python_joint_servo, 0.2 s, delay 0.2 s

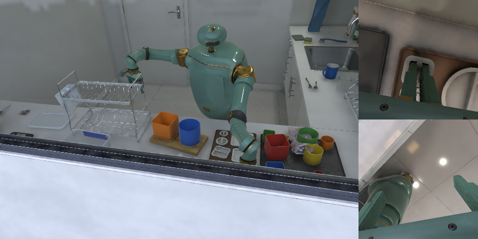R joints 88 78 -62 118 142 -131 88, 419 -386 131, 0 0 -100, 0 -100 0, 110. L joints 79 22 41 45 9 -110 19, 623 603 53, 27 15 -95, 49 -87 0, 7. Torso joints 247. Base. Camera 1330 998 994, -55 -60 -57, -70 71 -7
right.servo_j([1.528, 1.355, -1.076, 2.051, 2.479, -2.295, 1.528])
right.gripper.move(0.110)
left.servo_j([1.379, 0.379, 0.723, 0.790, 0.162, -1.921, 0.329])
left.gripper.move(0.007)
torso.move(0.247)
base.move(0.000, 0.000, 0.000)

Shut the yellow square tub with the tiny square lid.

right.servo_j([1.531, 1.357, -1.075, 2.051, 2.482, -2.296, 1.529])
left.servo_j([1.443, 0.270, 0.961, 0.903, -0.107, -1.909, 0.197])
left.gripper.move(0.000)
